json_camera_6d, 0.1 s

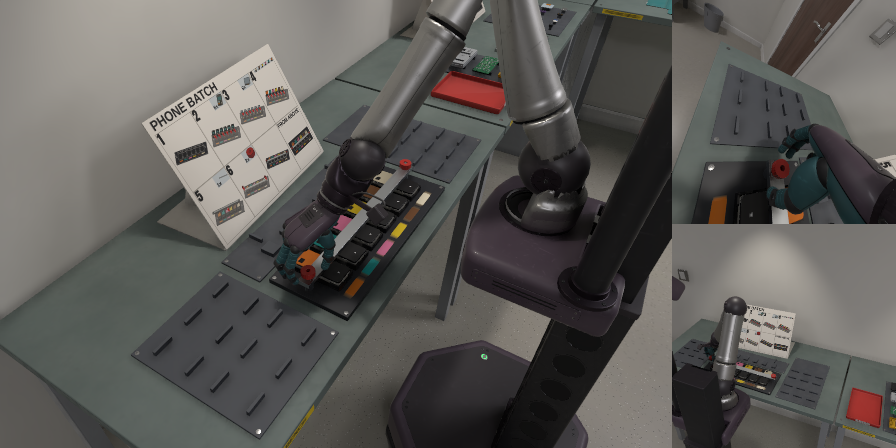R -50 85 940, 0 74 67, -89 31 -34, 50, tips 15 14 124, 24 79 125, 7 80 126, -10 40 65, -21 39 60. Camera 737, 0 -75 -67
{"arm": {"position": [-0.050, 0.085, 0.940], "rotation": [0.463, 0.598, -0.654, -0.886, 0.309, -0.345], "gripper": 0.050, "thumb": [0.015, 0.014, 0.124], "index": [0.024, 0.079, 0.125], "middle": [0.007, 0.080, 0.126], "ring": [-0.010, 0.040, 0.065], "little": [-0.021, 0.039, 0.060]}}

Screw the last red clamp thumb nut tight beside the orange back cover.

{"arm": {"position": [-0.052, 0.084, 0.938], "rotation": [0.602, 0.539, -0.589, -0.798, 0.398, -0.452], "gripper": 0.050, "thumb": [0.015, 0.014, 0.124], "index": [0.024, 0.080, 0.126], "middle": [0.007, 0.080, 0.126], "ring": [-0.010, 0.040, 0.066], "little": [-0.021, 0.039, 0.060]}}
